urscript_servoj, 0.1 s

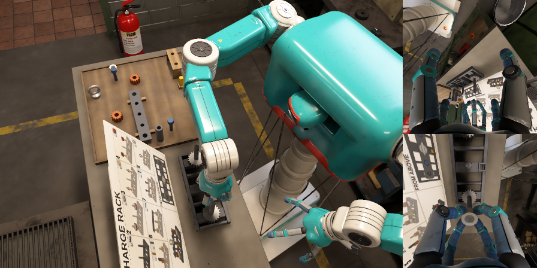R joints 97 16 -72 69 -85 92 135, 469 39 167, 0 0 -100, -45 89 1, 22, tips 0 -18 122, 17 0 122, 0 17 123, -17 0 123. L joints 123 88 -119 138 -74 44 134, 351 231 189, 18 -36 -92, 33 90 -28, 126, tips 0 73 123, 73 0 123, 0 -73 123, -73 0 123. Torso joints 454. Camera 699 290 1005, -31 -43 -85, -85 53 3
servoj([1.6875, 0.2724, -1.2626, 1.2001, -1.4918, 1.6011, 2.3635]) # right
rq_move(211) # right
set_thumb([0.000, -0.018, 0.122]) # right
set_index([0.017, 0.000, 0.122]) # right
set_middle([0.000, 0.017, 0.123]) # right
set_ring([-0.017, 0.000, 0.123]) # right
servoj([2.1398, 1.5392, -2.0826, 2.4002, -1.2986, 0.7744, 2.3368]) # left
rq_move(0) # left
set_thumb([0.000, 0.073, 0.123]) # left
set_index([0.073, 0.000, 0.123]) # left
set_middle([0.000, -0.073, 0.123]) # left
set_ring([-0.073, 0.000, 0.123]) # left
set_torso([0.454])

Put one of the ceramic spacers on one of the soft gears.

servoj([1.6795, 0.2309, -1.2769, 1.1456, -1.5096, 1.5775, 2.3445]) # right
rq_move(241) # right
set_thumb([0.000, -0.002, 0.115]) # right
set_index([-0.005, 0.000, 0.110]) # right
set_middle([0.000, -0.006, 0.110]) # right
set_ring([0.006, 0.000, 0.109]) # right
